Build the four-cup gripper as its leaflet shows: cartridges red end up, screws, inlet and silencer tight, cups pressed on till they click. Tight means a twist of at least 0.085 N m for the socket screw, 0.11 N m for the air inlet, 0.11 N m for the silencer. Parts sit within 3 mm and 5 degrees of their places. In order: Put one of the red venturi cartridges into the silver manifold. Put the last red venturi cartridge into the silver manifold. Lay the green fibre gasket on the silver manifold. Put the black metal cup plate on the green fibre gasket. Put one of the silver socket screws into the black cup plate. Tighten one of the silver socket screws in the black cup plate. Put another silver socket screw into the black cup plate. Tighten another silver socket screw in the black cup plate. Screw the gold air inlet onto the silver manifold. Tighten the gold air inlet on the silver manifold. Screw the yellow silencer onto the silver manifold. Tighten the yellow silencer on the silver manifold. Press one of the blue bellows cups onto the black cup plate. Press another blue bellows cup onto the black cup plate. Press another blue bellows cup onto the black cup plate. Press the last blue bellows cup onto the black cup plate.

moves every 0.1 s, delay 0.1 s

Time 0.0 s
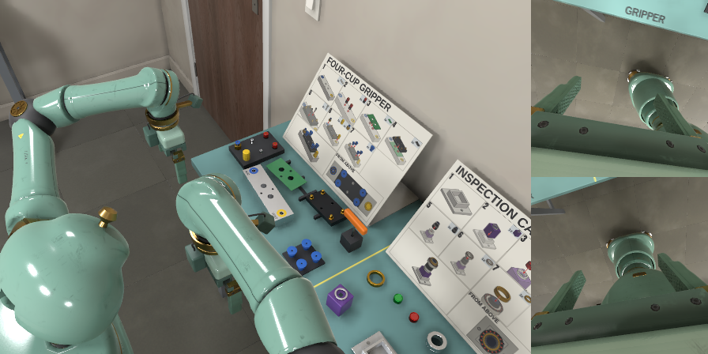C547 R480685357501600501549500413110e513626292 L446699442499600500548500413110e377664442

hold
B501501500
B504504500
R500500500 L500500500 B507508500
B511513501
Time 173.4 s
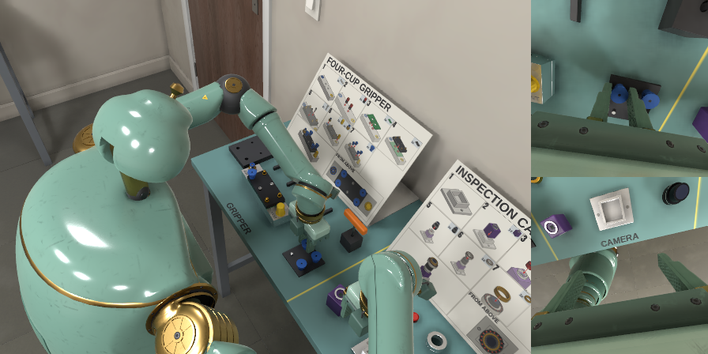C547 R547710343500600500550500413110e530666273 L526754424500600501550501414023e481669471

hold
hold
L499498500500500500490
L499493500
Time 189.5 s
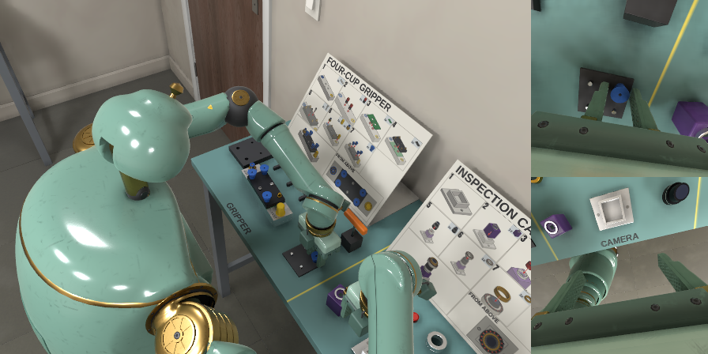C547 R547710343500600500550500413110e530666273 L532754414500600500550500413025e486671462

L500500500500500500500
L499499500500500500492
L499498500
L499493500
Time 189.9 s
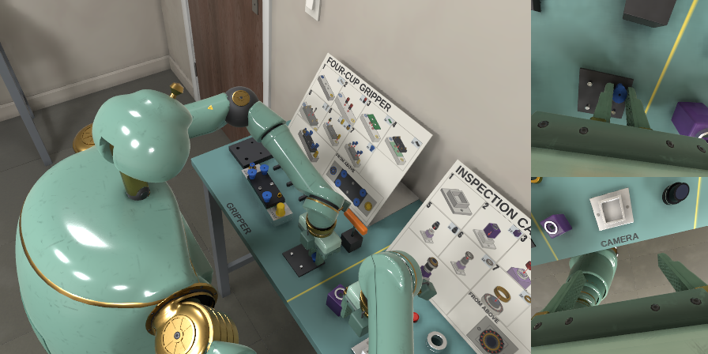C547 R548711343500600500550500413110e530666273 L532754414500600501550501413019e486671462

L499485501
L497474505
L493467513
L485473528500501500500
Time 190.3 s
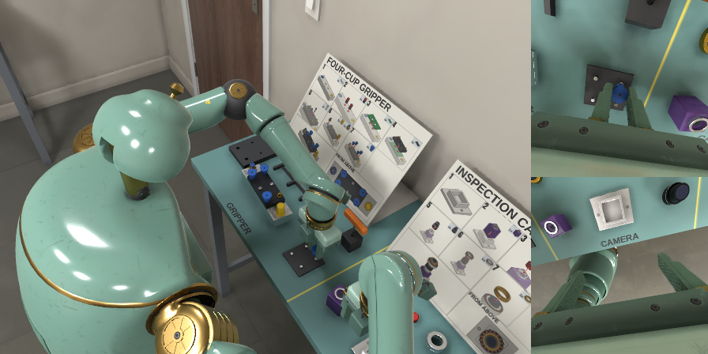C547 R548711343500600500550500413110e530666273 L531745417500600501550501413023e484664465

L478483541500502500500
L474490549500503500500
L474491550500503501500
L473491551500502501500
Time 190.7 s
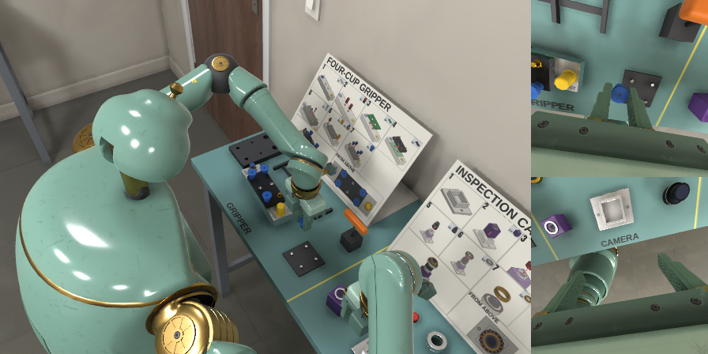C547 R547711343500600500550500413110e530666273 L521739435501600500547500412024e471658482

L474491550500502501500
L476492547
L478495541501502501500
L485500529
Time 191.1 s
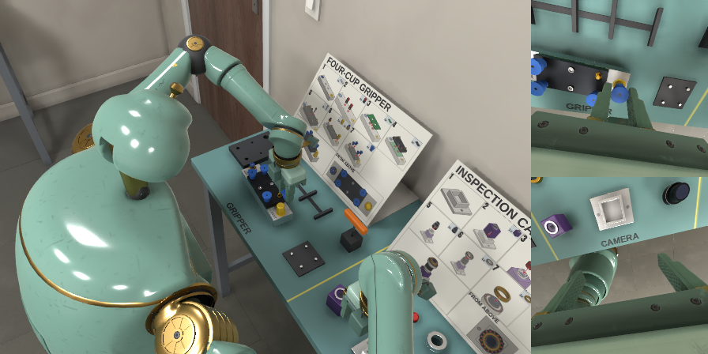C547 R547710343500600500550500413110e530666273 L511736455501600500544500410024e456655494

L491505516
L496505506
hold
hold
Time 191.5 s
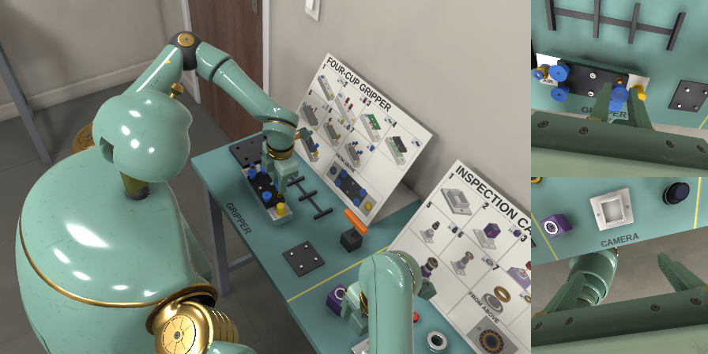C547 R547710343500600500550500413110e530666273 L509737459500600501544501410024e453656496

hold
L500504500
L500508500
L500510500
L500509500
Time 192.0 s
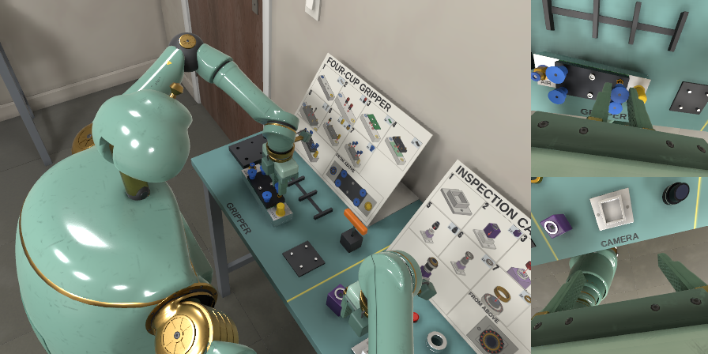C547 R547710343500600500550500413110e530666273 L509740459500600501544501410024e454657496

L500507500
L500507500
L499510500
L499512500
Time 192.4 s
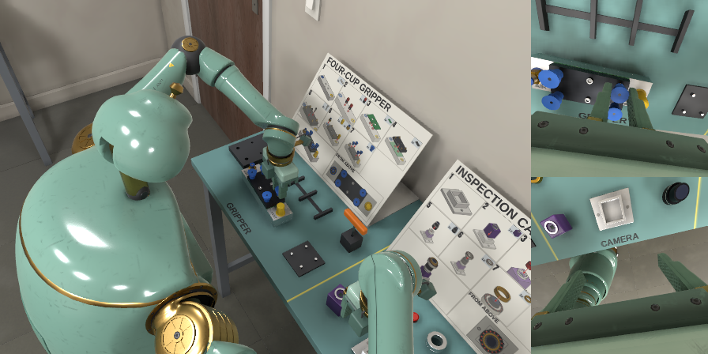C547 R547710343500600500550500413110e530666273 L510743459500600501544501410024e455659496

L499510500
L499509500
L499503500
L499498500
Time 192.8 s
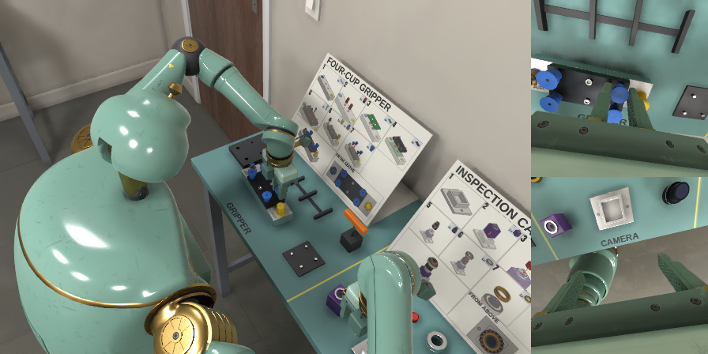C547 R547711343500600500550500413110e530666273 L510743459501600501544500410024e455660496

L499497500
hold
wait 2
L499498500
L499500500500500500510
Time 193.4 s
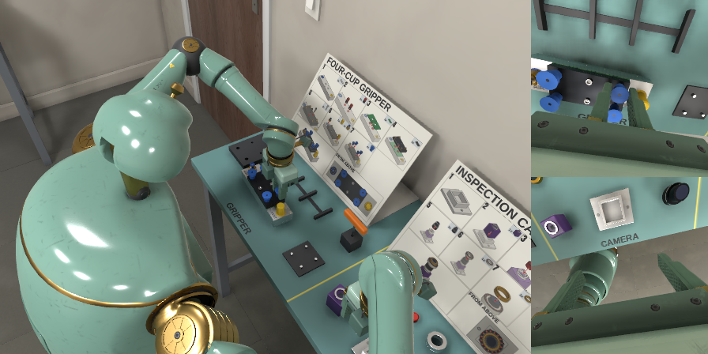C547 R548710343500600500550500413110e530666273 L510743459500600500544500410024e455660496

L499500500500500500509
hold
hold
L500499500
L500493499
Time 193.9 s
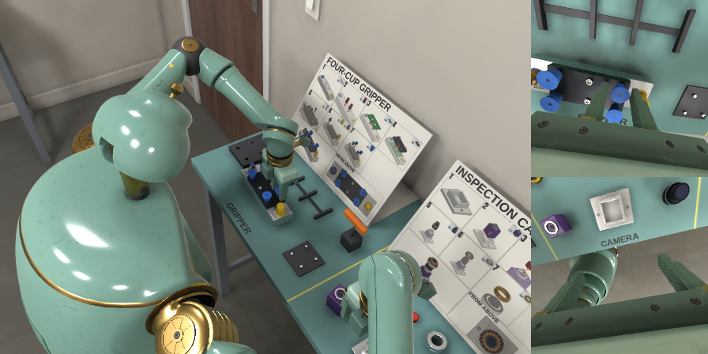C547 R547710343500600500550500413110e530666273 L509744459500600500544500410033e455660496

L499484499
L497471500
L493459501500500500527
L480457501
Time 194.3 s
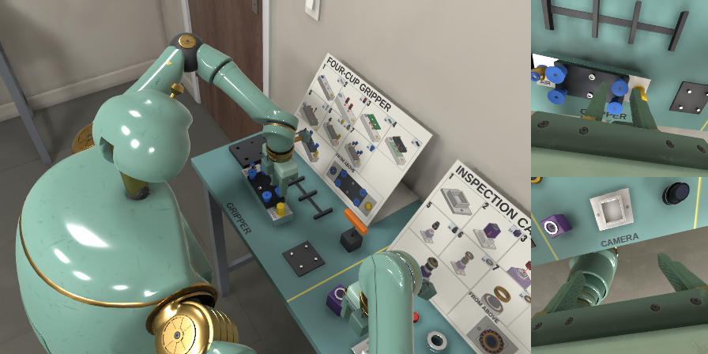C547 R547710343500600500550500413110e530666273 L509735459500600500544500410033e451653497

L466461502
L458467503
L459473504e460486508
L469482503e470491505
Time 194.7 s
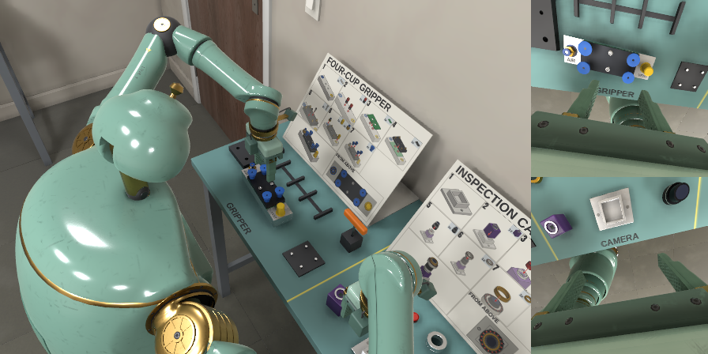C547 R547710343500600500550500413110e530666273 L495719460501600500544500410060e435646501

L480489501e483494501
L491495500
L496498500
hold
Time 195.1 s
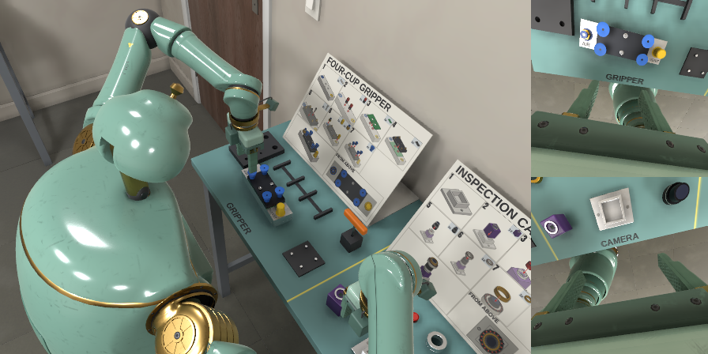C547 R547710343500600500550500413110e530666273 L488715461500600500544500410060e430644501

hold
L500500500
hold
hold
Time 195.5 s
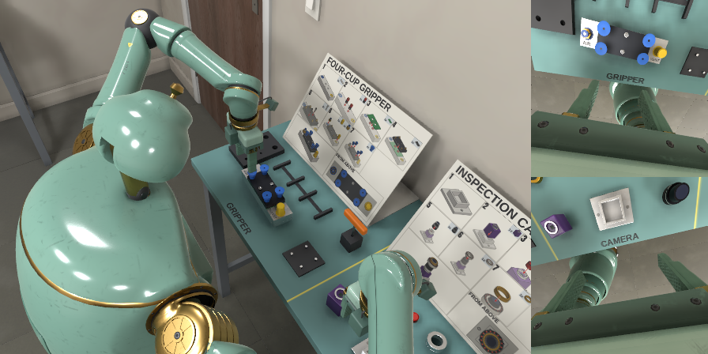C547 R547710343500600500550500413110e530666273 L488715461500600500544500410060e430644501

hold
hold
hold
hold
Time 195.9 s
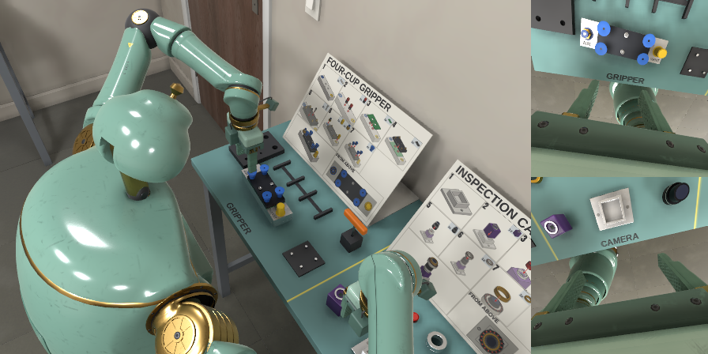C547 R547710343500600500550500413110e530666273 L488715461500600500544500410060e430644501

done
